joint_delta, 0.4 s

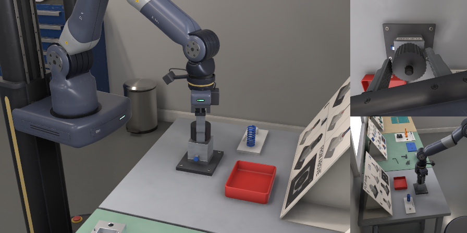R joints 5 39 82 0 58 -32, 537 -41 943, 0 0 -100, -46 89 0, 62. Torso joints 511. Base. Camera 1002 -923 1423, -48 78 -40, 86 52 -2

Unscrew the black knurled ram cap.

R500499502501498999500 B500500500
